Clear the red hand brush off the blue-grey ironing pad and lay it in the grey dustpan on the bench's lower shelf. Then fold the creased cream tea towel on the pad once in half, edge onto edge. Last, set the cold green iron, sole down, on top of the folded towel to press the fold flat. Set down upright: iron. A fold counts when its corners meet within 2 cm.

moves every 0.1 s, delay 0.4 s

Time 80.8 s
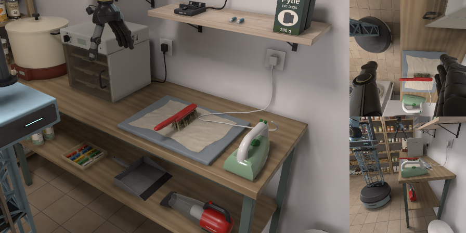C530 R436610573500600500559500581152t500408676i530590678m500590678r470590678e405478481

hold
R503503498501503501500t500503500i500497500m500497500r500497500
R510507495502507501500t500507500i500493500m500493500r500493500
R517512492504512502500t500510500i500490500m500490500r500490500
R521515491506515503500t500510499i500490499m500490499r500490499
R524517490507518503500t500509499i500490499m500490499r500490499
R525518490507518503500t500508500i500490500m500490500r500490500
R525518489506518504500t500507500i500489500m500489500r500489500
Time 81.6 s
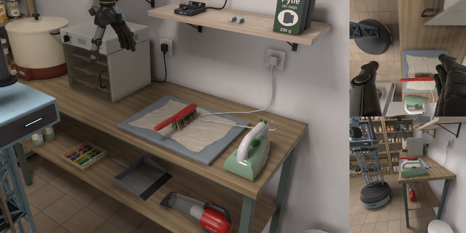C530 R438612572499600502564499577149t500413677i530585679m500585679r470585679e406478480

R525518489506518504500t500507500i500489500m500489500r500489500
R525519489507519503500t500507500i500488500m500488500r500488500
R524519489507519503500t500507499i500489500m500489500r500489500
R524518489507518503500t500508499i500489500m500489500r500489500
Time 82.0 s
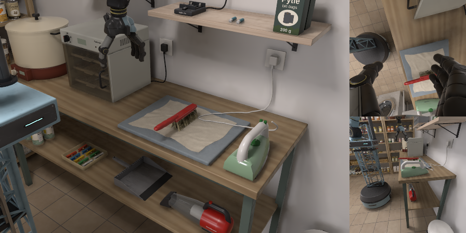C530 R448619568496599511581497558125t500423676i530572678m500572678r470572678e411479478

R525518489508518502500t500509499i500489500m500489500r500489500
R526519489508518501500t500510500i500488500m500488500r500488500
R525519488509518501500t500510500i500488500m500488500r500488500
R525520489509518501500t500511500i500488500m500488500r500488500
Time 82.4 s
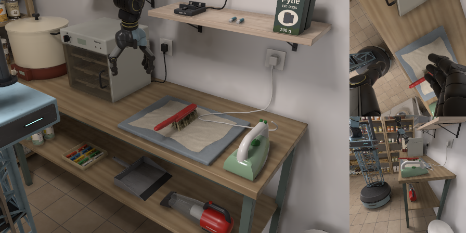C530 R458627564495598521594498534103t500431676i530558678m500558678r470558678e417482475

R526520488510517500500t500510500i500495500m500495500r500495500
R525520489511517498500t500510500i500495500m500495500r500495500
R525520488511517497500t500511500i500496500m500496500r500496500
R524520488511516497500t500512500
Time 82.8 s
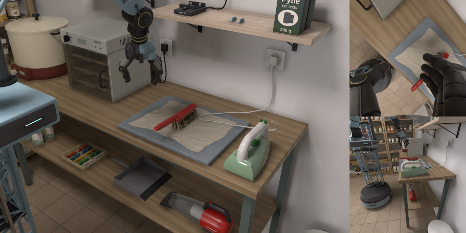C530 R469635560500594533600498508079t500442676i530544678m500544678r470544678e424485471

R525520489511516497500t500502500i500498500m500498500r500498500
R525520489512516496500t500508499i500494499m500494499r500494499
R524520489512516496500t500502500i500499500m500499500r500499500
R523520489512515496500t500501500
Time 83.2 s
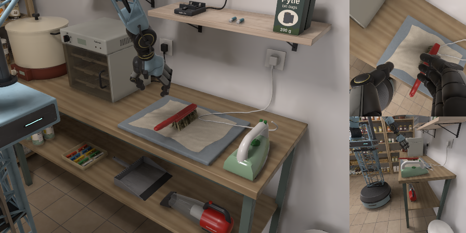C530 R480644555511589545598496483062t500453676i530538678m500538678r470538678e434490463

R522519491511514496500t500506499i500499500m500499500r500499500
R519517492510513497500t500502500i500502500m500502500r500502500
R516514494508511497500
R514511494507509497500
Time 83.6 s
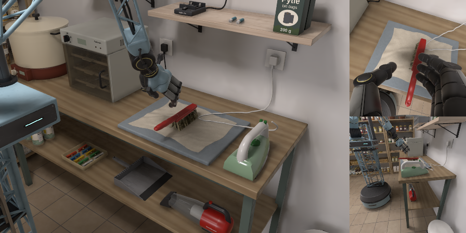C530 R491652551527580554592496460052t500459675i530535678m500535678r470535678e448501451

R511509495506508498500
R507506497504505499500
hold
hold
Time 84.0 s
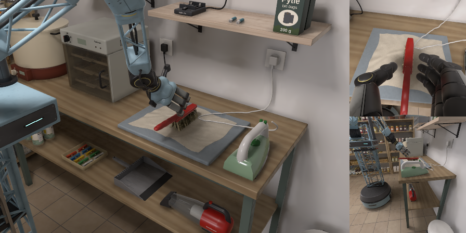C530 R499658547540572557583499444052t500461675i530536678m500536678r470536678e459514441

hold
R500502501
R500513506t500503500i500497500m500497500r500497500
R500524511500499500500i500498500m500498500r500498500
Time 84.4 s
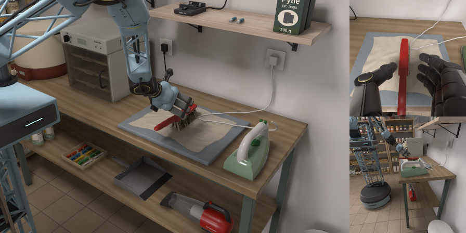C530 R502660546544569558579500439052t500461675i530537678m500537678r470537678e463521437

R500531513t500500501i500499500m500499500r500499500
R500531512500499500500t500501500
R500527509t500506499i500497500m500497500r500497500
R501522505t500501500i500499500m500499500r500499500
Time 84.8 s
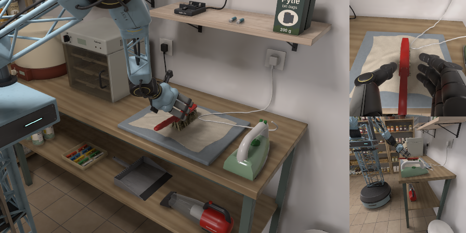C530 R502664548544569558580500440050t500462675i530536678m500536678r470536678e465523437

R501512502t500503500i500499500m500499500r500499500
Rt500499500
R499500500t500499500
R499500500
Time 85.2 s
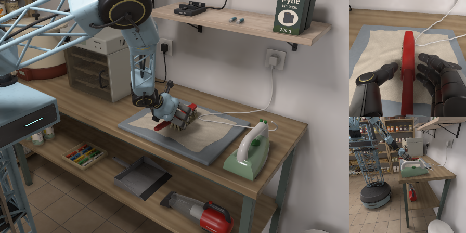C530 R502676553543569558580500440046t500465675i530534678m500534678r470534678e471535442

Rt500501500i500499500m500499500r500499500
Rt500504500i500496500m500496500r500496500
hold
Rt500504500i500496500m500496500r500496500
